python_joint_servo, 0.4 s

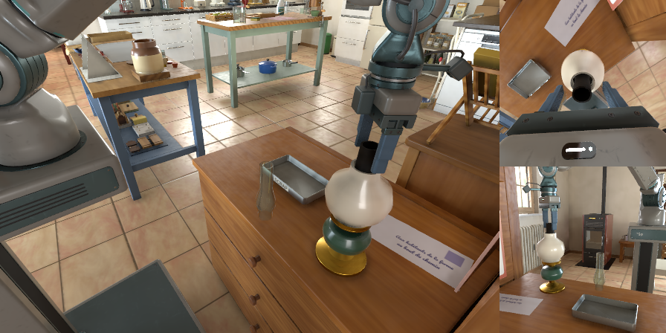R joints 27 53 -33 71 29 65 -22, 507 -447 285, 0 0 -100, -64 -76 0, 75. Torso joints 590. Camera 95 -625 533, 51 64 -57, 77 -63 -1
arm.servo_j([0.471, 0.922, -0.582, 1.237, 0.505, 1.128, -0.383])
arm.gripper.move(0.075)
torso.move(0.590)

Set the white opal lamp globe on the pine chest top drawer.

arm.servo_j([0.479, 0.959, -0.562, 1.258, 0.520, 1.070, -0.395])
